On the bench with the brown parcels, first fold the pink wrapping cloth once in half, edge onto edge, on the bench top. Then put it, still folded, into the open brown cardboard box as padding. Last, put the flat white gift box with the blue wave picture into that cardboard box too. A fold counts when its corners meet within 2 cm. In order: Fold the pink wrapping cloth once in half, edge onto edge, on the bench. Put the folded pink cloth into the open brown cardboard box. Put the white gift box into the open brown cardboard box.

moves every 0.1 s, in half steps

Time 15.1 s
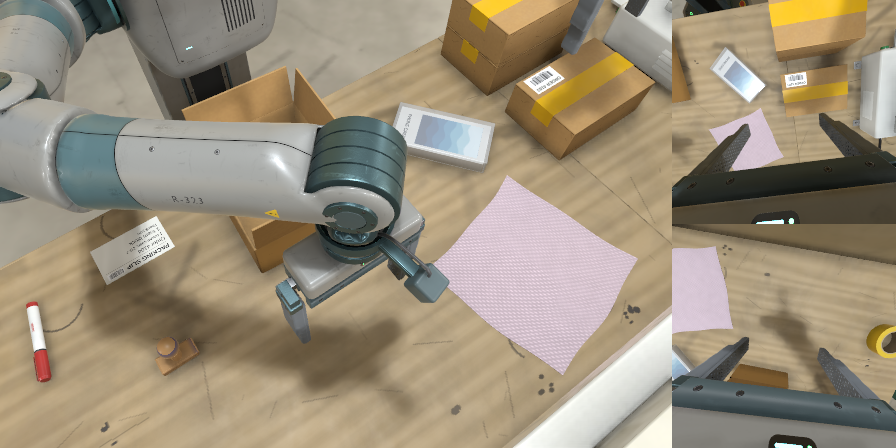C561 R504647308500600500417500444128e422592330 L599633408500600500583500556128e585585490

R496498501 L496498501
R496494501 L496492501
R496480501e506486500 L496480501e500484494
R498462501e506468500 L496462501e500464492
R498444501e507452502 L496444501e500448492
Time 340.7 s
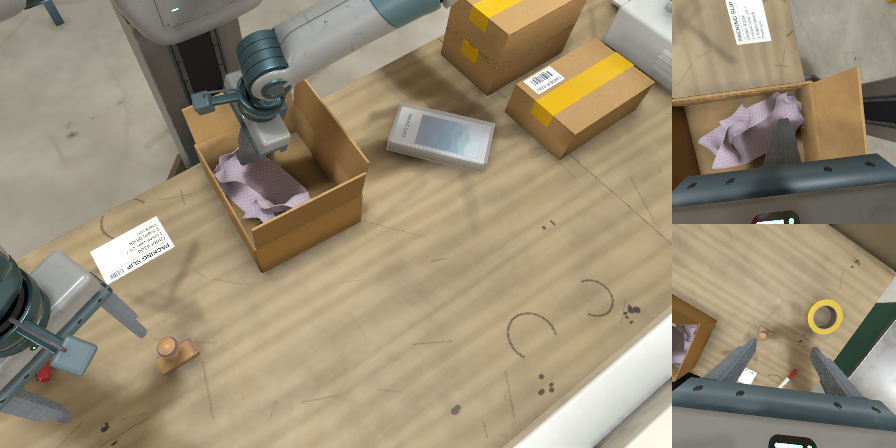C561 R434644287501600500442501419101e358578327 L459685388473596511453477585000e550586407

L492496452460496491500e460444493
L492496461467496493500
L495496470475498495500
hold
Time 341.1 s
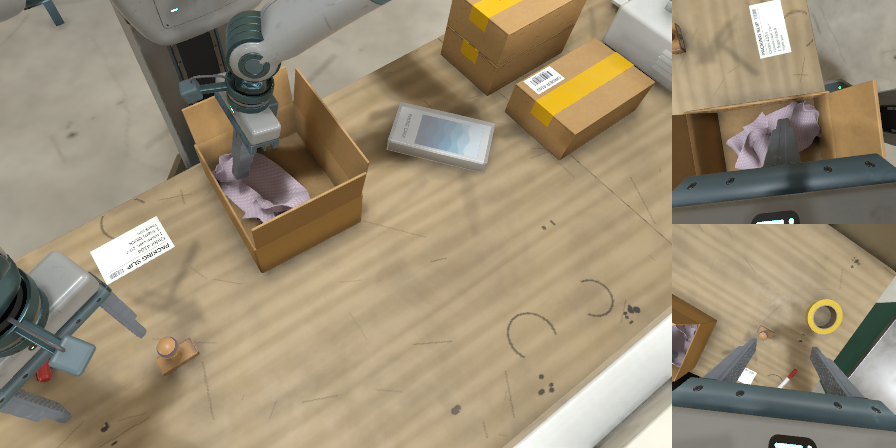C561 R434644287501600500442501419101e358578327 L458685381477597492450496587000e544577406

hold
L500498500
hold
hold
L504516499498498494500
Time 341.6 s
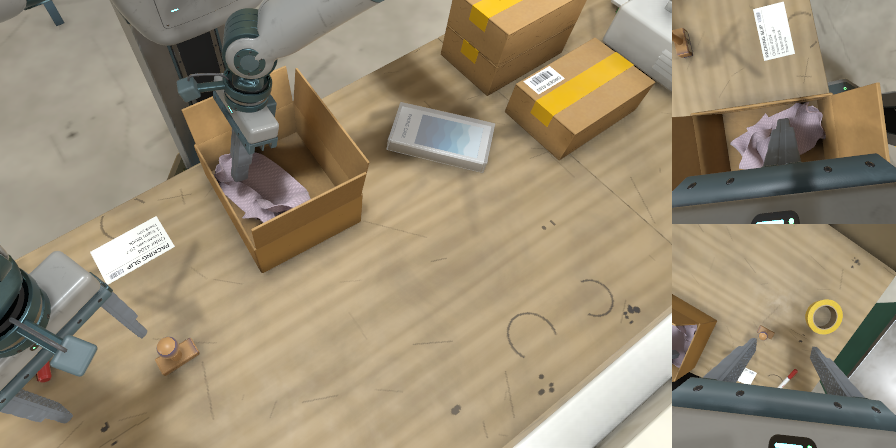C561 R434644287501600500442501419101e358578327 L458685379479597488450500587000e543577406

L507532496499498490500
L510544493500498485500
L510542493500500487500
L510536493499500490500
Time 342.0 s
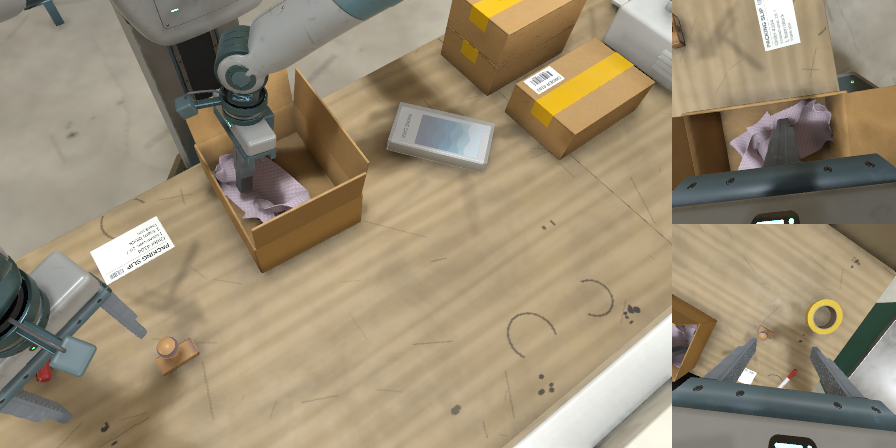C561 R434644287501600500442501419101e358578327 L459692378486598488449503586000e539579402

L512528492497500490500e483512486
L517514489493498492500e488500493
L517502487491498492500e491492498
L520490482489498493500e492484502
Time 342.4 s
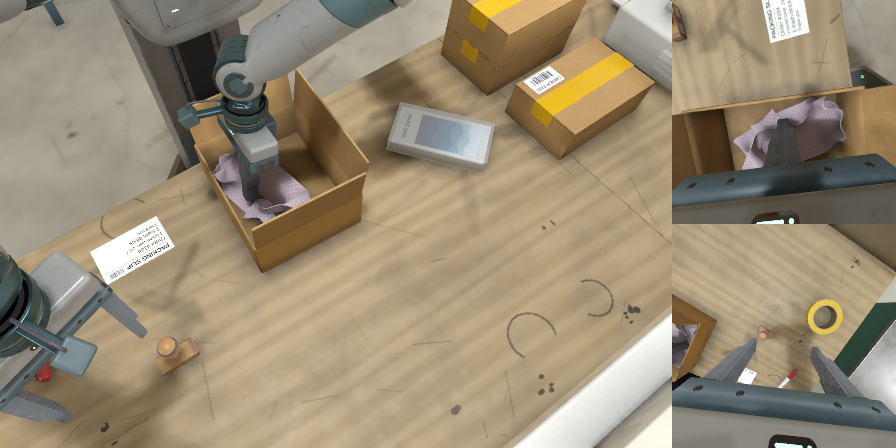C561 R434644287501600500442501419101e358578327 L462695375491598484449509585000e536580400

L520484482489500493500
L521482481491500492500
L523482481492498494500
L527480477491498492500
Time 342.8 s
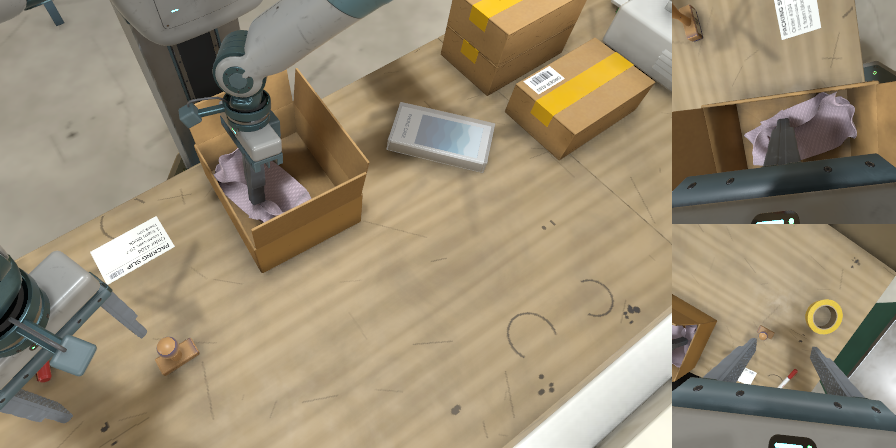C561 R434644287501600500442501419101e358578327 L465692372495598479449515585000e536576401

L529480472489498493500
L529484472488500493500
L531488470488500493500
L533494469488500493500e504494505
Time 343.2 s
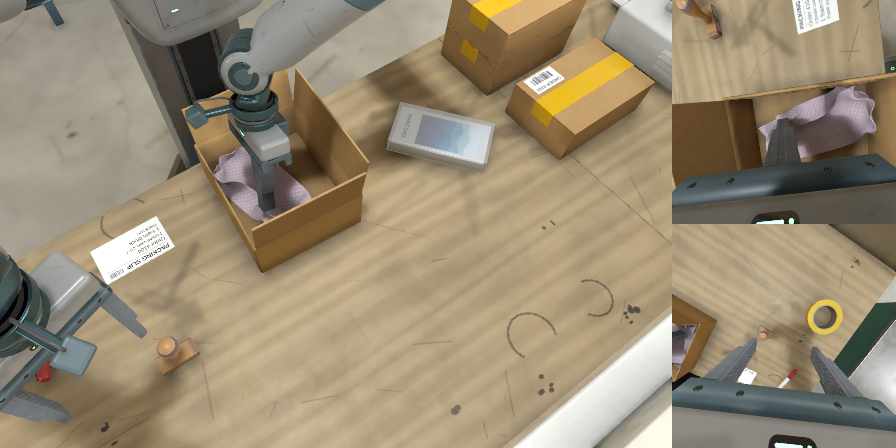C561 R434644287501600500442501419101e358578327 L471690366499596473449523583000e537574403

L533500469487498491500
L531506470487498491500
L529512472488498493500
L526516476488500493500
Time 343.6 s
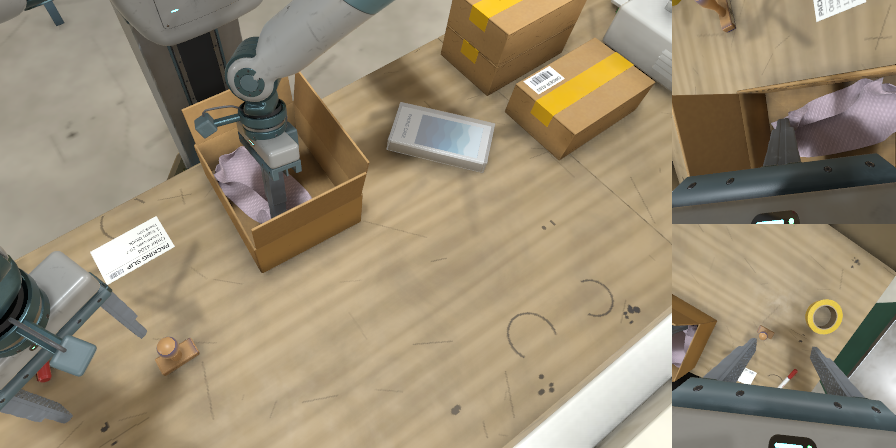C561 R434644287501600500442501419101e358578327 L476691361504594466450531581000e537574403

L523518479488500495500
L518520482488500495500
L514516485490498495500
L507498494495498497500e493500496
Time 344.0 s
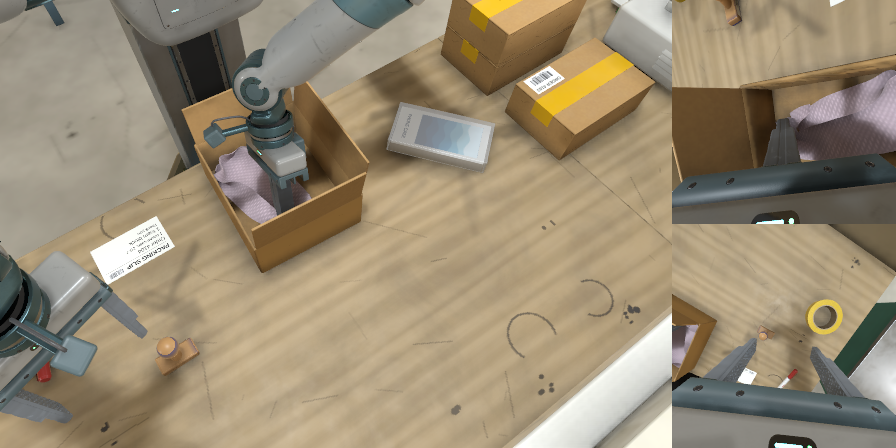C561 R434644287501600500442501419101e358578327 L479694357507592460451538578000e538579402

L499478502500500500500
L488464510506502505500
L477460515509502510500
L466458520513502515500
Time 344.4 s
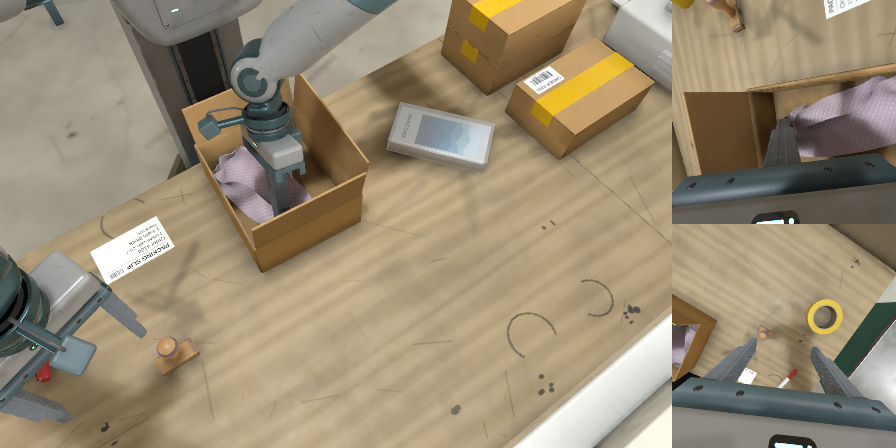C561 R434644287501600500442501419101e358578327 L477689359504593463450533580000e538574403

L459458523514502519500
L458462521514504519500e511480516
L466470519511504516500
L479482513507502510500
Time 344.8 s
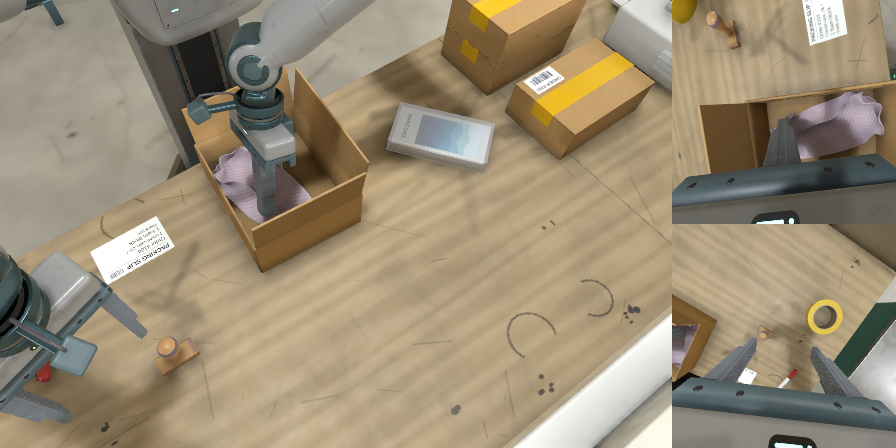C561 R434644287501600500442501419101e358578327 L470683362493595471449522583000e539570406

hold
hold
L501498502
hold
L501498504
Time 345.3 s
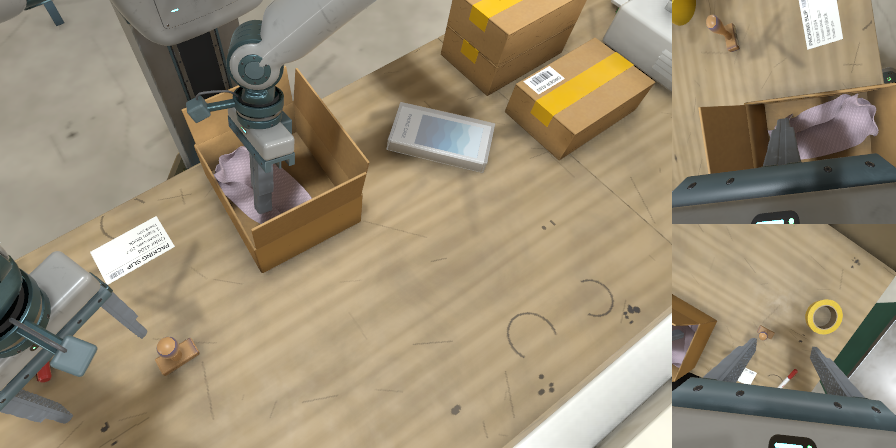C561 R434644287501600500442501419101e358578327 L469683362492596472448520583000e540570407

L502498514506500500500
L504498526515502502500
L506498542526502505500
L508496554535502506500
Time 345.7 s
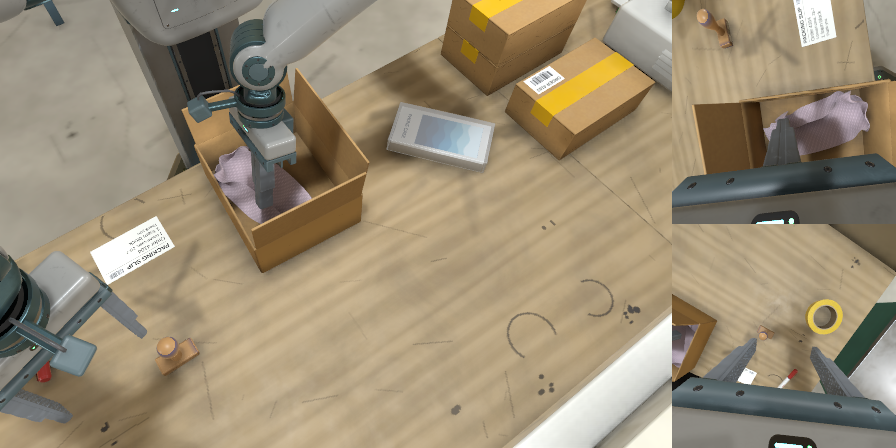C561 R434644287501600500442501419101e358578327 L470683365491597479449514585000e541570408

L508496560539502505500
L506496561539504505500e521526502
L505496553535502504500e516526499
L504496541526502505500
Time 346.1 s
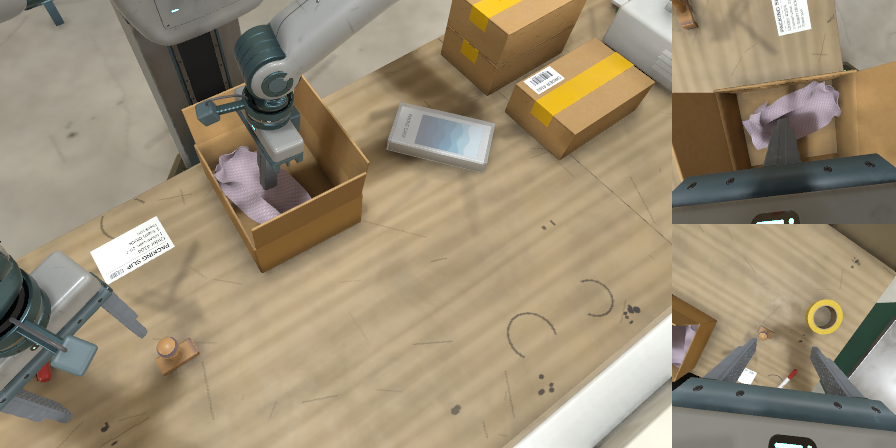C561 R434644287501600500442501419101e358578327 L471682375488599501450493586000e545573408

L503496524
hold
hold
hold
hold
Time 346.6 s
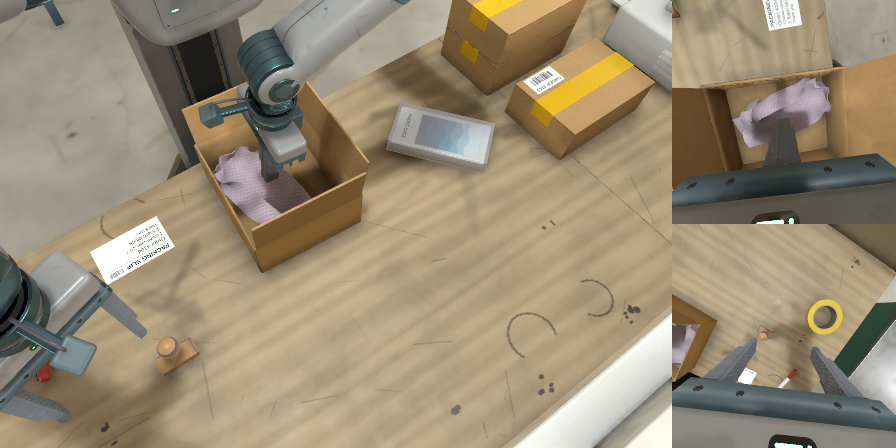C561 R434644287501600500442501419101e358578327 L471682378486599508450487586000e546575409

L489504493494500500500
L476512484485500498500
L462522472472498496500
L454528466465498494500
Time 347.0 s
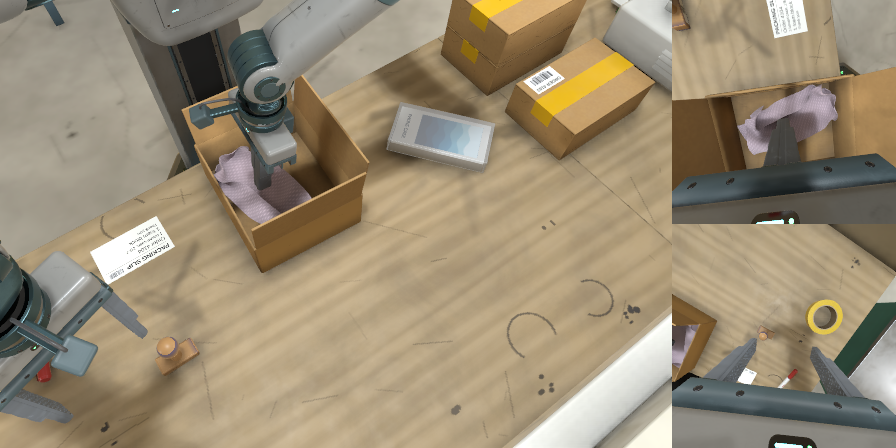C561 R434644287501600500442501419101e358578327 L467685374488599498450496586000e543574407

L457528467465498496500
L465528475472498498500
L480530483480498497500e464508477
L490534488487498498500e473516479
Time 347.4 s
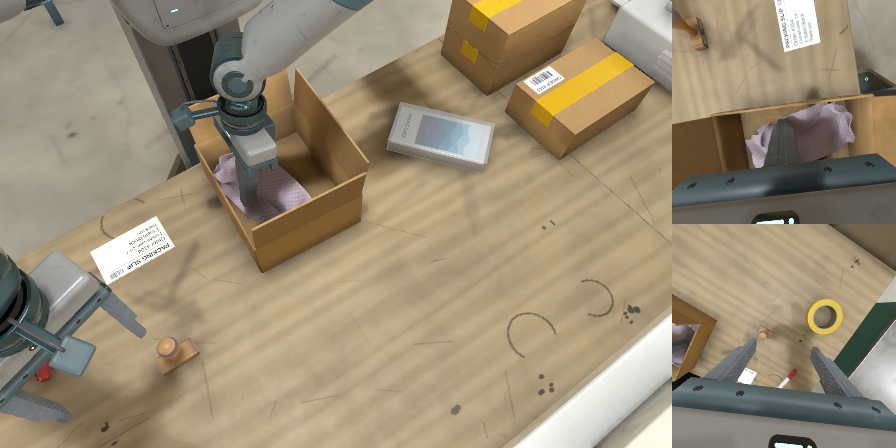C561 R434644287501600500442501419101e358578327 L462690369491598482449511585000e533572402

L499534490491500497500e480520481
L507530488490500495500e487520485
L518518484489500493500e489512491
L523506481489498491500
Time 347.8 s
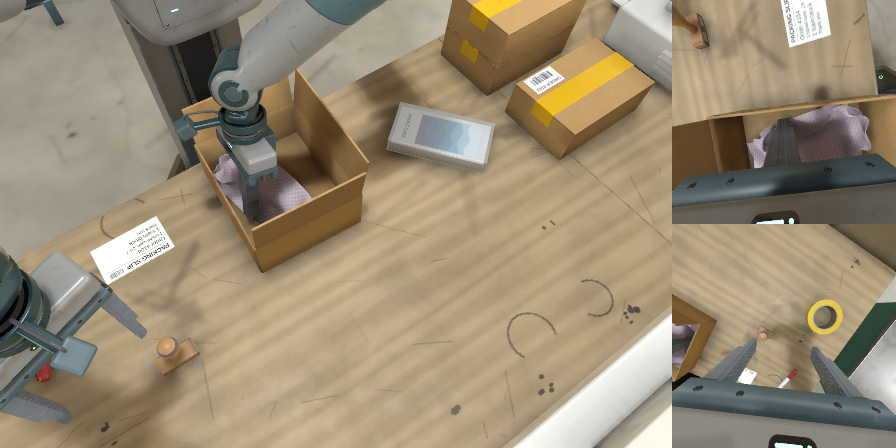C561 R434644287501600500442501419101e358578327 L463695366494597477449517584000e530575399

L527498479489498491500
L529496477489498491500
L529496477488498493500
L529496477488498493500
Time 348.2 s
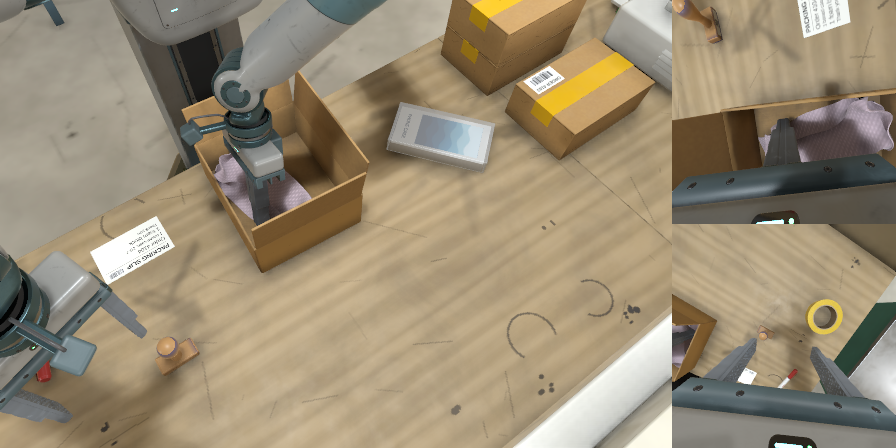C561 R434644287501600500442501419101e358578327 L468695362499595470449525582000e530574399

L527498479488500495500
L527500479490500495500e502502501
L527502479489500493500
L527504479488498493500
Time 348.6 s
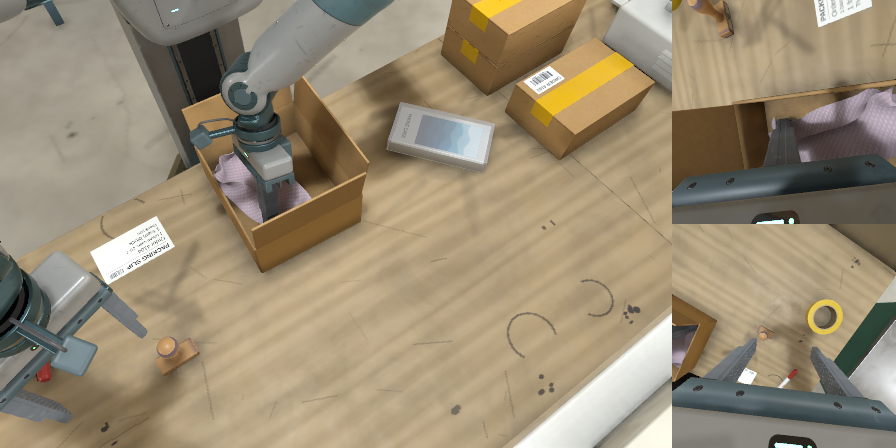C561 R434644287501600500442501419101e358578327 L473695358502593464450532581000e531574400

L524506482488498493500
L521508485490498495500
L519508488490498495500
L516506489493500496500
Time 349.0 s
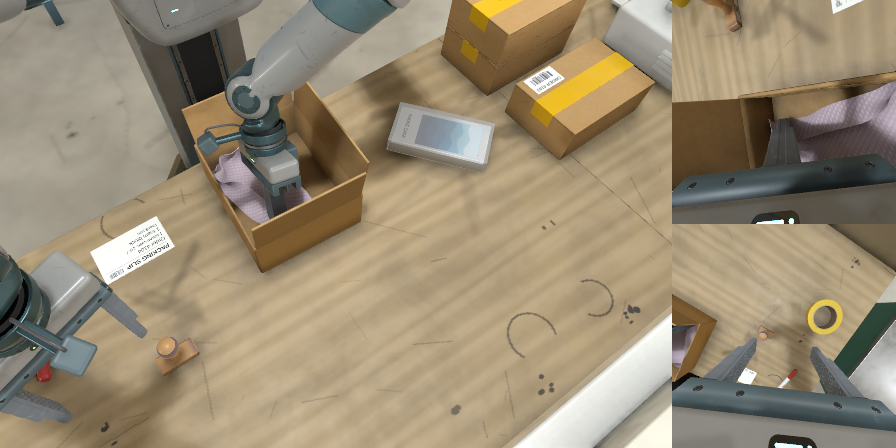C561 R434644287501600500442501419101e358578327 L476697355506591459450539578000e532577399

L509492495
L502474501500500500500e498476509
L498460509502500501500e498460515
L496456514507500502500e501456518
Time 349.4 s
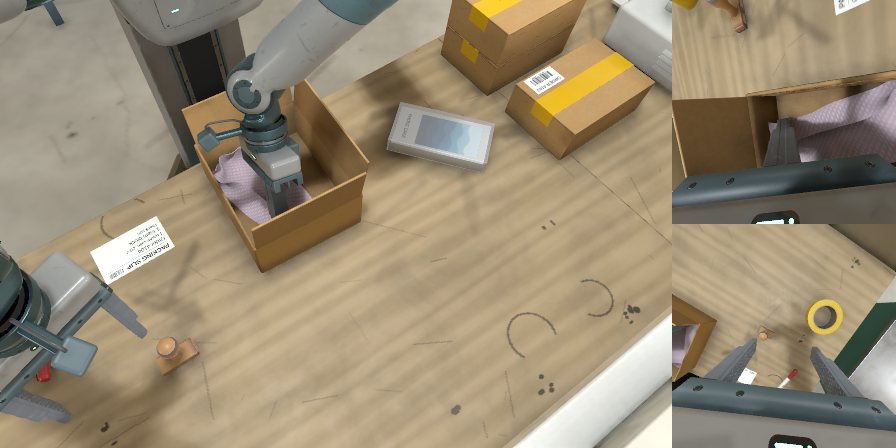C561 R434644287501600500442501419101e358578327 L477693355506591459451539578000e532574401

L496458522514500504500e504454522
L495460533521502508500e503456524
L491464548531502512500
L487466562538502514500
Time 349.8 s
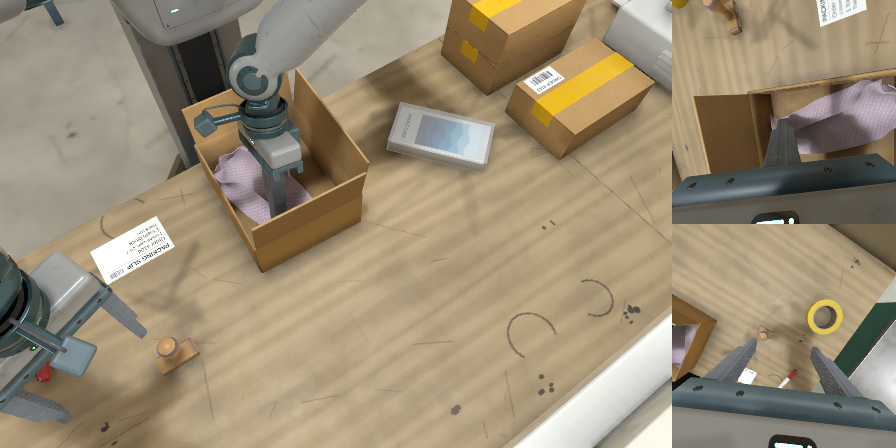C561 R434644287501600500442501419101e358578327 L476686361501596471450525583000e533566405

L485474569542502515500
L485482569542502515500
L487492560537502512500
L491496547528502508500
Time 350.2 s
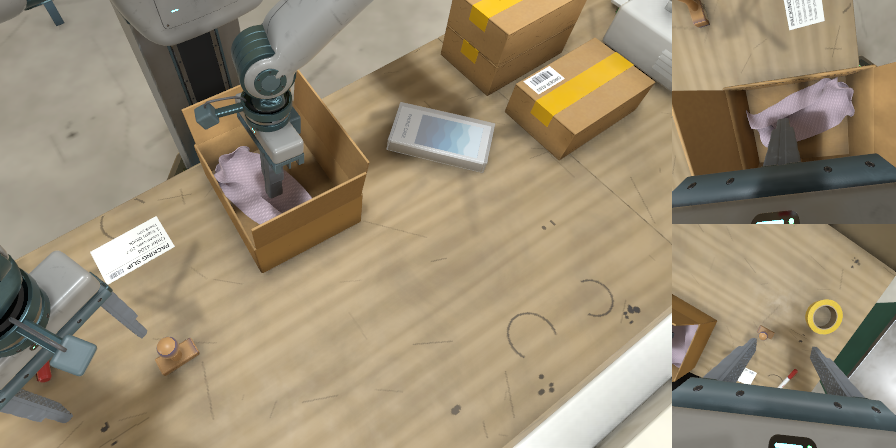C561 R434644287501600500442501419101e358578327 L473683371493600494450502586000e538566408

L494498529516500506500
L496498516
hold
hold
hold
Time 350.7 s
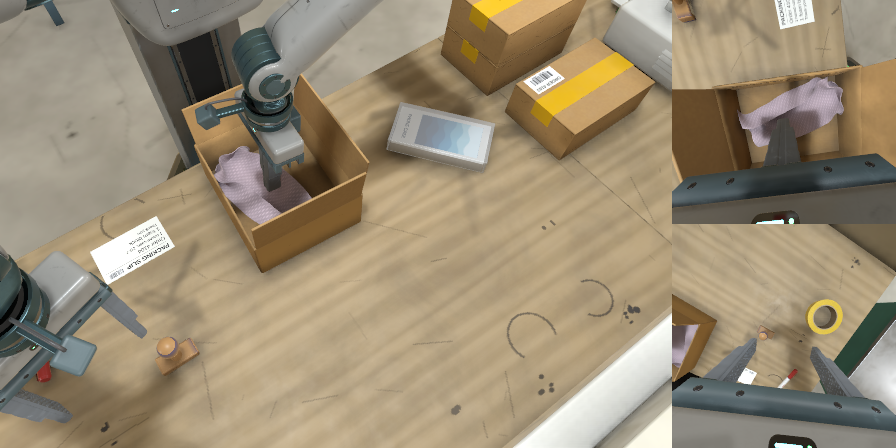C561 R434644287501600500442501419101e358578327 L472683374491600499449496586000e540568408

L511506501500500492500
L521516502498500486500
L534526500497500476500e453486481
L541532498495500470500
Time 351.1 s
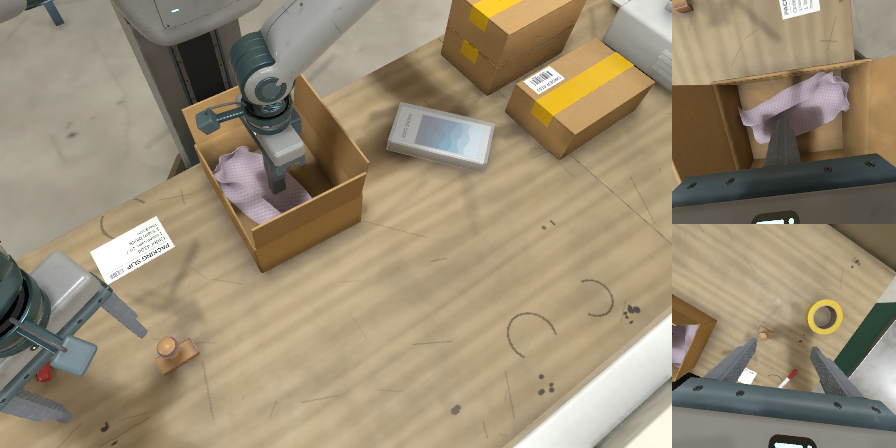C561 R434644287501600500442501419101e358578327 L475686374498600498449500586000e537567406

L539532499495500470500
L531532499495500476500
L519534501495500485500
L511536501496500493500
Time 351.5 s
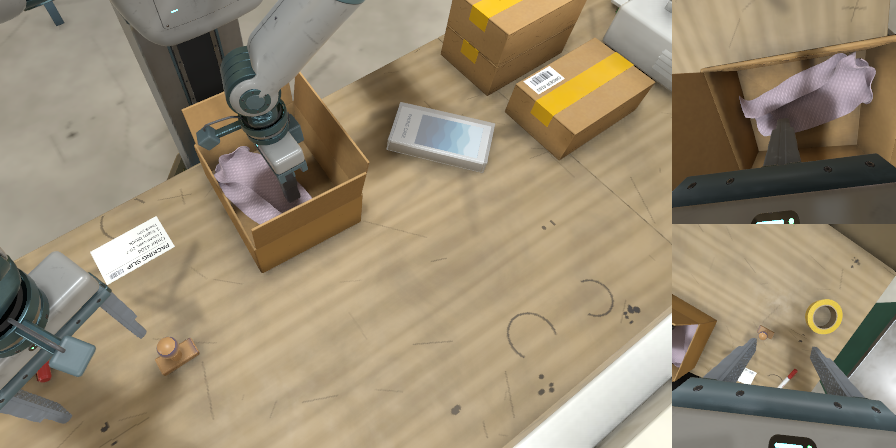C561 R434644287501600500442501419101e358578327 L481692373513599496450510586000e527566402

L505536503497500497500
L501532502e508536485
L499528502e512542486
L501524504e520542490
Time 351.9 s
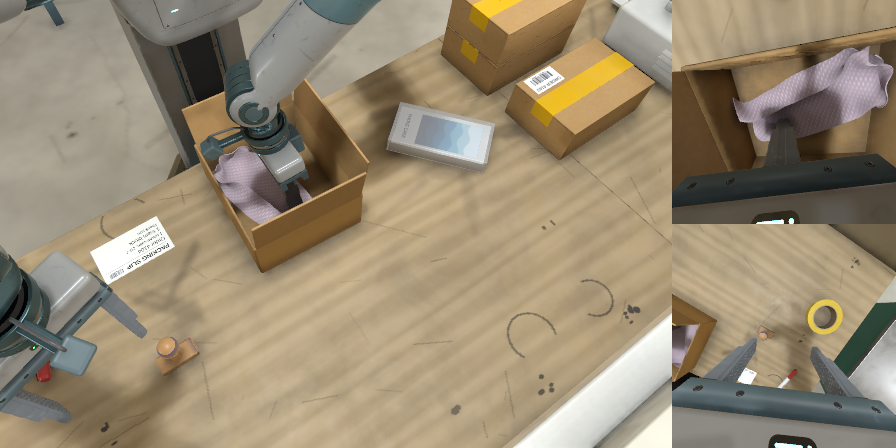C561 R434644287501600500442501419101e358578327 L481698373515599495450512586000e527571400

L503516510502500499500e510528493
L506506515503500497500e510514497
L508502521505500496500e506508498
L509502524505500496500e504506499
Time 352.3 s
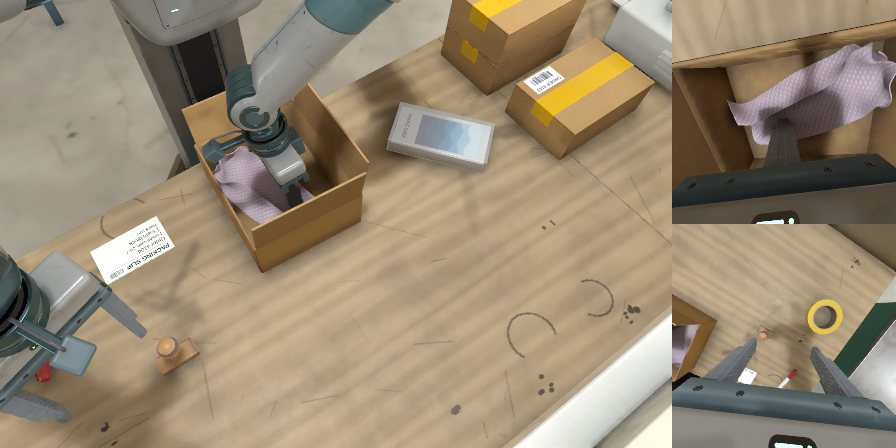C561 R434644287501600500442501419101e358578327 L482700374516599496450511586000e529574399

L509502524505500496500e502504499
L509502524507500496500e499504498
L508502519e499504498
hold
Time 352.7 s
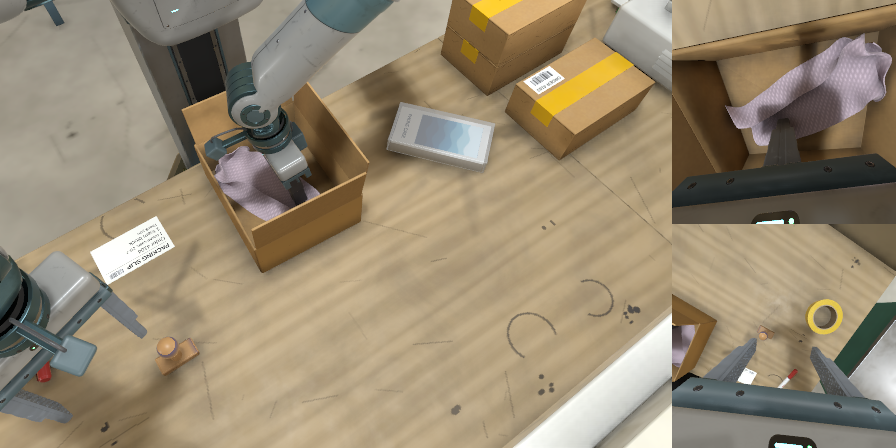C561 R434644287501600500442501419101e358578327 L483700377517598499451509586000e529574399

hold
hold
L498502509502500501500
L495502512
L494502516503500503500
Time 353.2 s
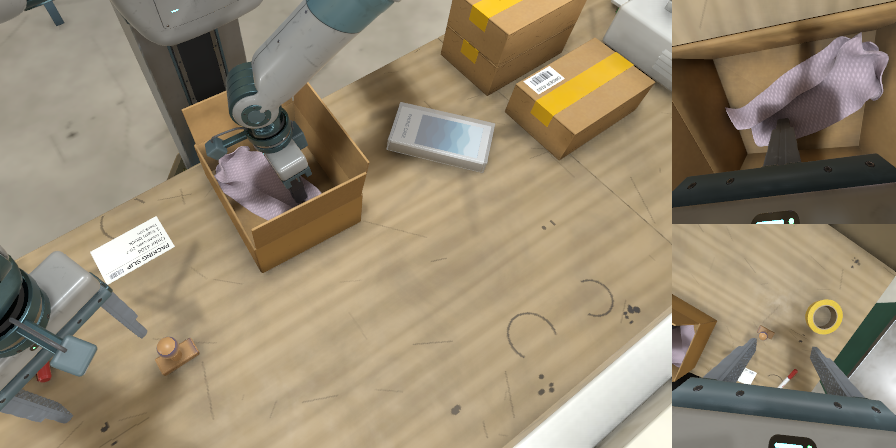C561 R434644287501600500442501419101e358578327 L483700378517599500450508586000e529574399

L492502517504500501500
L491502517505500503500
L490502515
hold
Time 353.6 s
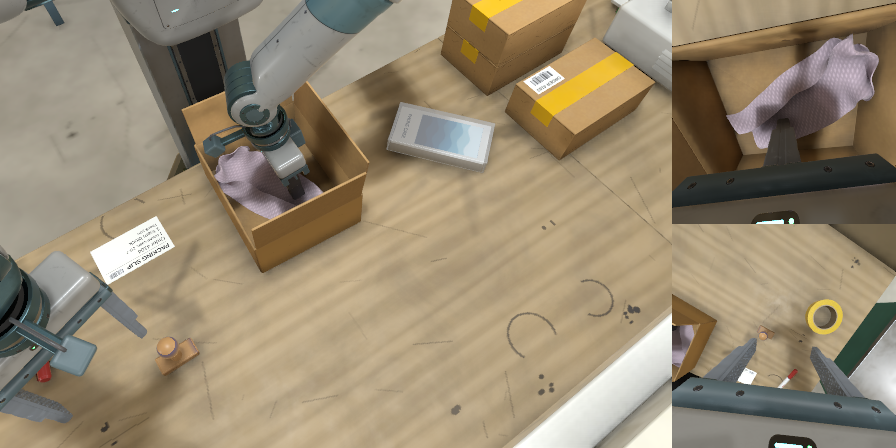C561 R434644287501600500442501419101e358578327 L482700380516599502450506587000e529574399

L497502509
hold
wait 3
L499494504
L499486504
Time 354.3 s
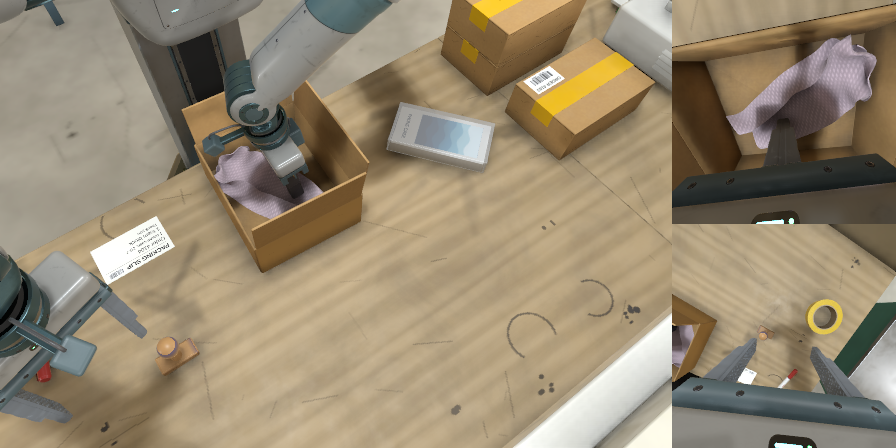C561 R434644287501600500442501419101e358578327 L481700381516599503450506587000e529574399

L501480502
L500474500
L497472497499500502500
L492468494498500507500
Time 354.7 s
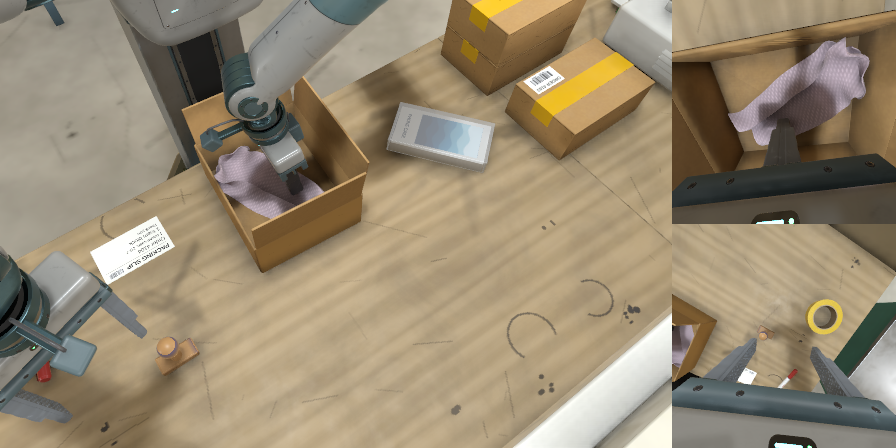C561 R434644287501600500442501419101e358578327 L481696380515599503450505587000e530572401

L488462487495500512500
L484456482492500515500
L482456480490500515500
L483462484491500513500e525484520
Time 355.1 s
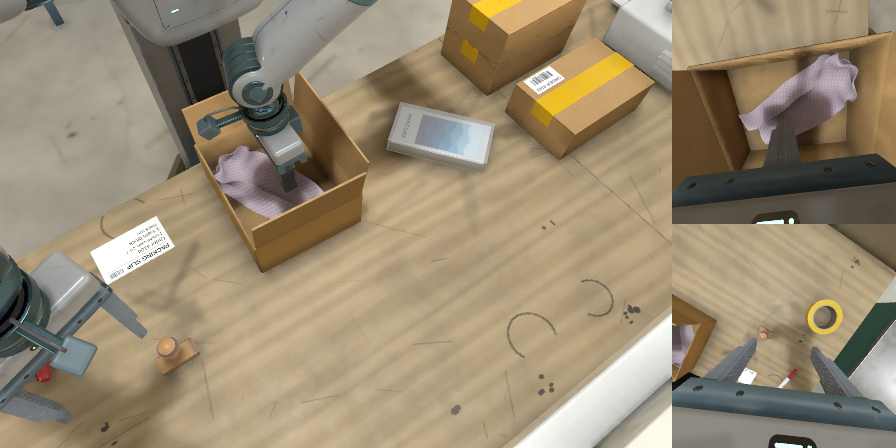C561 R434644287501600500442501419101e358578327 L479689377508600499450505586000e535569404

L486474489495500510500e514490512
hold
hold
hold
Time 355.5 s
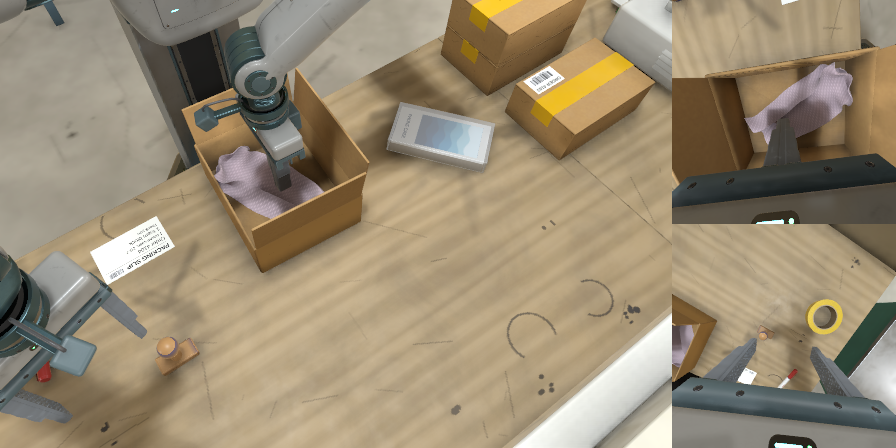C561 R434644287501600500442501419101e358578327 L477686375504600497450505586000e536567406

hold
L506502492493500496500
L512506478485500492500
L520510461476500484500
L523514449471500481500
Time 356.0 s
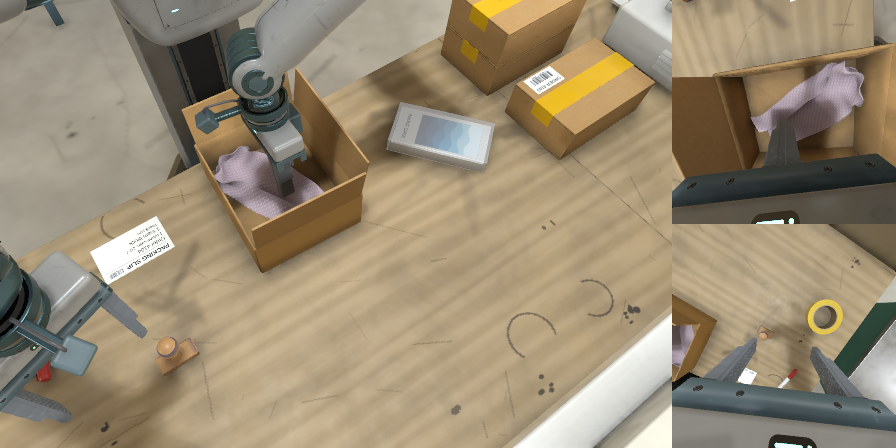C561 R434644287501600500442501419101e358578327 L479687372508599490450513586000e534566405

L521514452471500481500
L520514461476500484500
L515518479485500490500e472510483
L510524493e485516486
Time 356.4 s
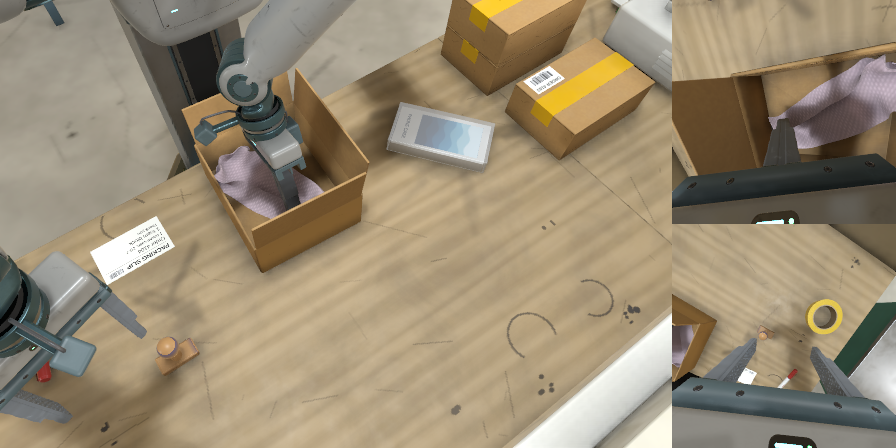C561 R434644287501600500442501419101e358578327 L482690364517596476452529583000e527566402

L509528503
L509526510500500500500
L508524512
L508520514502500501500
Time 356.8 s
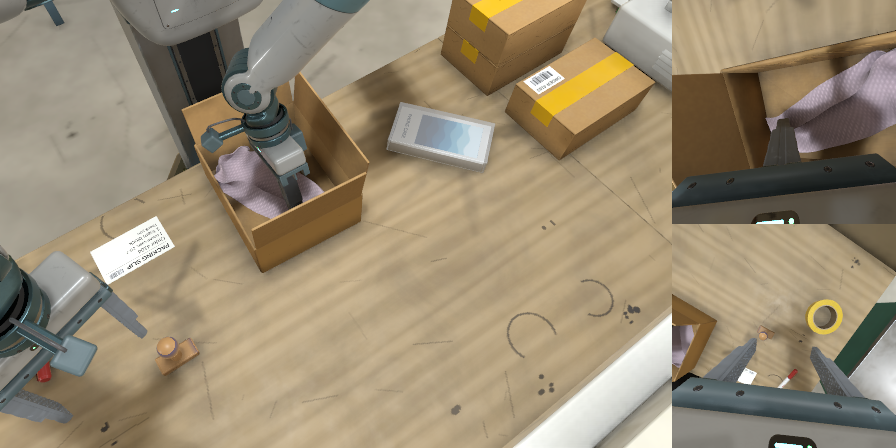C561 R434644287501600500442501419101e358578327 L484695365518595475452530582000e527569401

L508516514502500501500
L509508516504500501500
L510504518
L509500516504500499500
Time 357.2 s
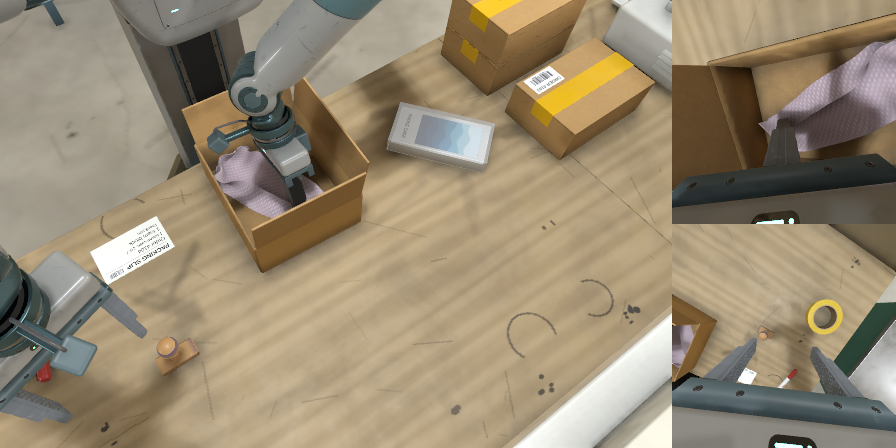C561 R434644287501600500442501419101e358578327 L485697367517596477452528583000e529570401

hold
L504498507
hold
hold
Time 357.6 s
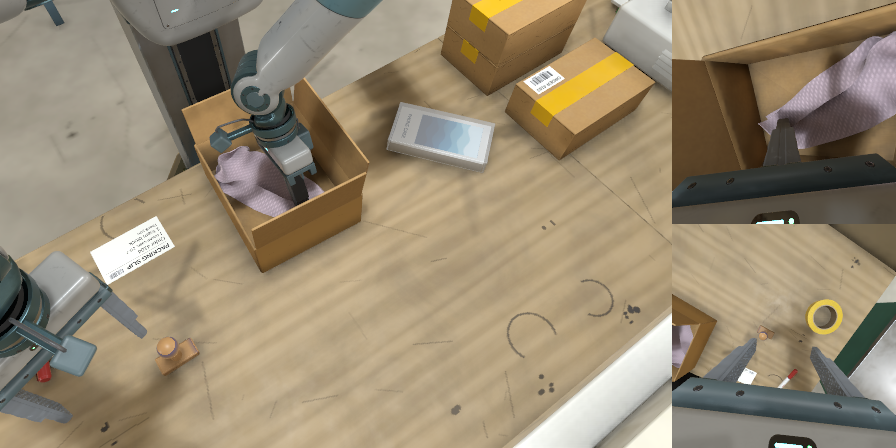C561 R434644287501600500442501419101e358578327 L486697368518596478452528583000e529570401

hold
L499490504
L499484504
L499476504
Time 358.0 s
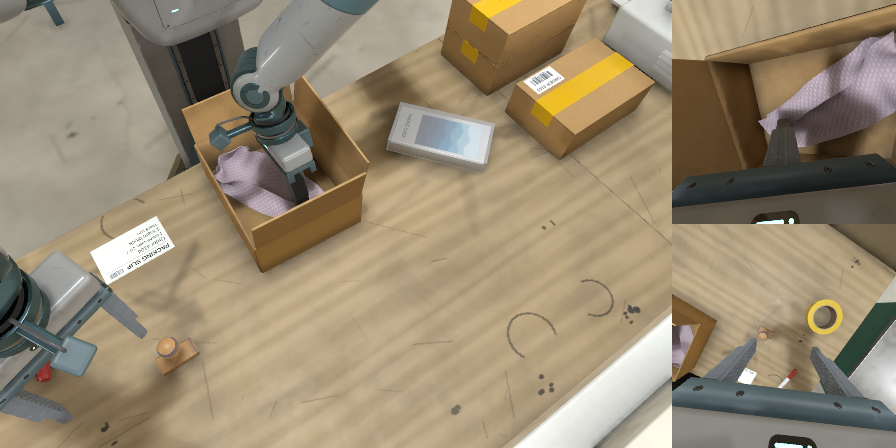C561 R434644287501600500442501419101e358578327 L486696369518596478452528583000e529569401

L500476506
L496472507502500501500e499478511
L491470511505500503500e502476512
L484462515508500506500e507472517
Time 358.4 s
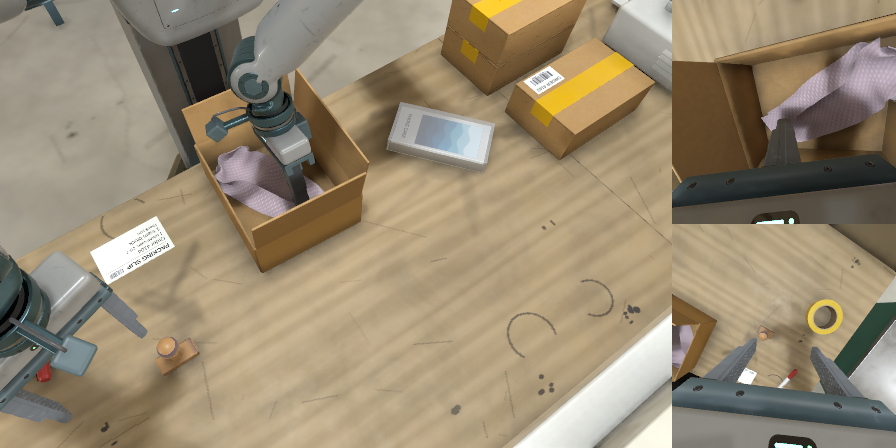C561 R434644287501600500442501419101e358578327 L485691370517597480452526584000e529566403

L480456518509500508500e512476519
L479456521509500510500e516478520
L482462518509500510500
L488474514
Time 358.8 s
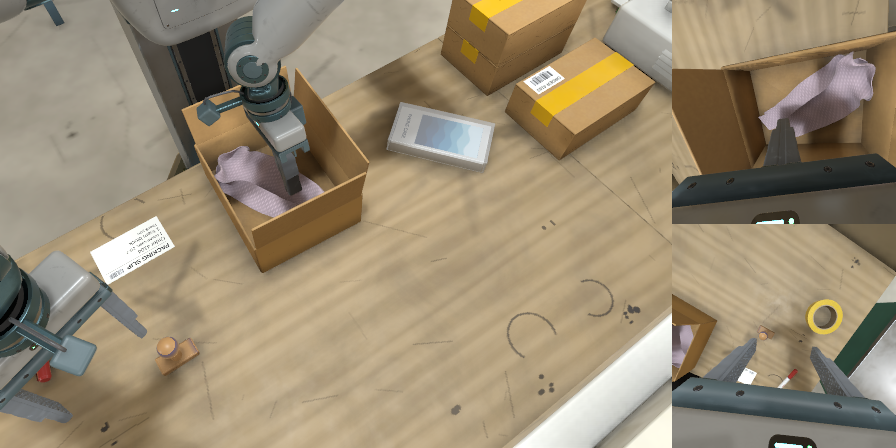C561 R434644287501600500442501419101e358578327 L481684373512598485451519585000e531561407

hold
L499496504502500499500
hold
hold
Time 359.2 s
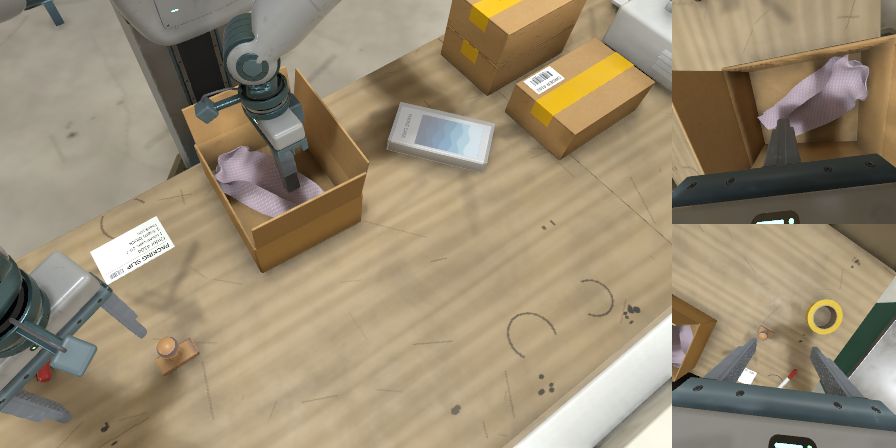C561 R434644287501600500442501419101e358578327 L481683373511598487451517585000e532560407

L497476505502500501500
L496452507504500505500
L495418510507500508500
L492396515511500509500
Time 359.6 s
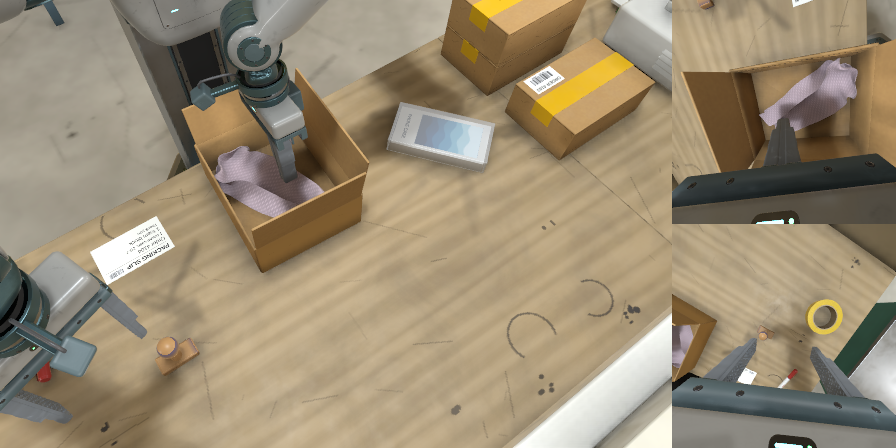C561 R434644287501600500442501419101e358578327 L480674374508599489450514586000e534557411

L491378517514500511500e534458552
L491374519514500511510
L507378525514504511509
L529392533514508511521
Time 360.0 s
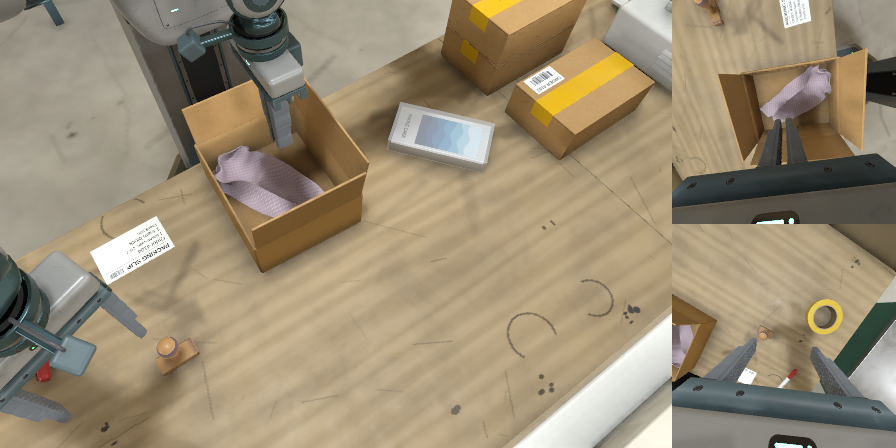C561 R434644287501600500442501419101e358578327 L480653377503600497451504587008e541550421

L563424542511520507500
L590456550505532503531e589512574
L608484555502538499500e595524580
L615496558502540499516e596532584
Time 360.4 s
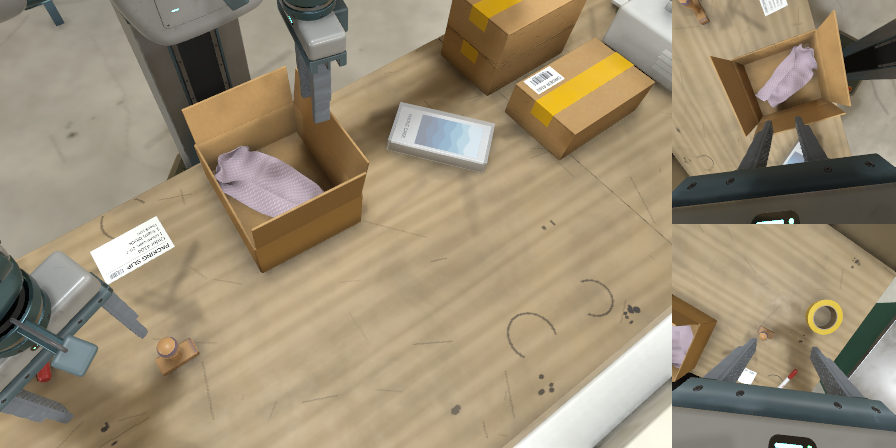C561 R434644287501600500442501419101e358578327 L495646385500600499467500594055e556550434

L617502557502538499500e595540589
L619504556502538499516e590544592
L619504556500538500500e583546598
L619504556499538498516e576548601
